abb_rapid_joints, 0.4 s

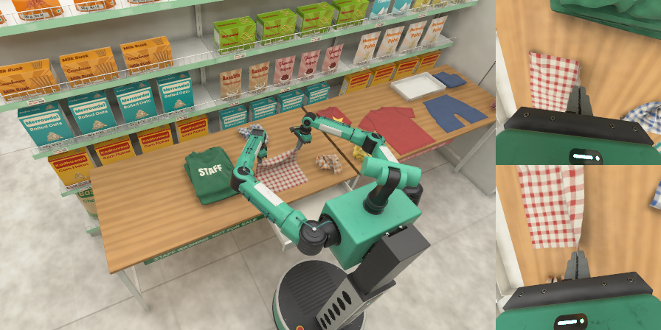R joints 75 25 -77 65 87 -86 125, 723 -143 930, -7 21 -98, 100 6 -6, 2. L joints 88 20 -102 63 101 -77 -49, 725 122 926, -7 -9 -99, 100 0 -7, 2. Torso joints 670. Base. Camera -303 758 2359, 56 -30 -77, -43 -90 4
T_ROB_R: MoveAbsJ [75.4,24.9,-77.2,64.7,87.2,-85.8,124.9], vmax, fine, tool0;
T_ROB_R: g_MoveTo 1.7;
T_ROB_L: MoveAbsJ [87.8,20.1,-101.7,62.5,100.6,-77.4,-49.2], vmax, fine, tool0;
T_ROB_L: g_MoveTo 1.9;
Set_torso [670.3];
Set_base [0.0,0.0,0.0];

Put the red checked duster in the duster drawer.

T_ROB_R: MoveAbsJ [74.5,28.1,-77.5,72.7,83.6,-81.9,129.6], vmax, fine, tool0;
T_ROB_R: g_MoveTo 0.0;
T_ROB_L: MoveAbsJ [89.0,24.0,-103.1,70.9,96.8,-72.9,-44.3], vmax, fine, tool0;
T_ROB_L: g_MoveTo 0.0;
Set_torso [667.9];
